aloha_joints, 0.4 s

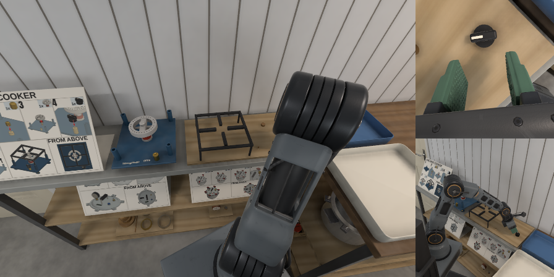R joints 54 17 111 -5 25 9, 346 -407 881, 23 -38 -89, -85 -52 0, 47. Torso joints 380. Base. Head -27 47. Camera 11 130 1408, 61 -31 -73, -45 -89 0
[0.944, 0.304, 1.942, -0.087, 0.433, 0.150, 0.50, 0.380, 0.000, 0.000, 0.000, -0.471, 0.819]

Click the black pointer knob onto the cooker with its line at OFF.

[0.943, 0.310, 1.947, -0.095, 0.422, 0.158, 0.50, 0.380, 0.000, 0.000, 0.000, -0.471, 0.819]
